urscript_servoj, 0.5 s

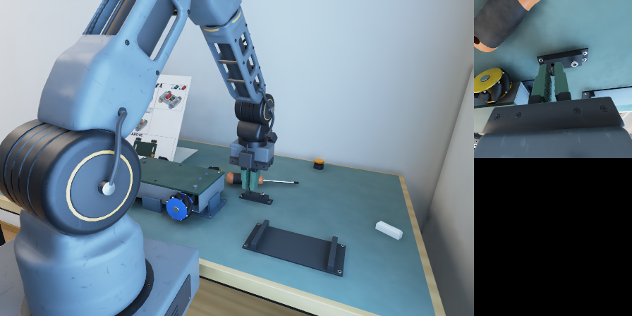R joints 17 30 111 0 39 -10, 466 -126 45, 0 0 -100, -13 -99 0, 9. Torso joints 516. Base. Camera -190 -256 362, 91 23 -35, 26 -97 3
servoj([0.3005, 0.5221, 1.9451, 0.0005, 0.6768, -0.1703])
rq_move(230)
set_torso([0.516])
set_base([0.000, 0.000, 0.0000])

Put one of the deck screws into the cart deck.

servoj([0.3003, 0.5058, 1.9439, 0.0006, 0.6946, -0.1701])
rq_move(254)
set_base([0.000, 0.000, 0.0001])
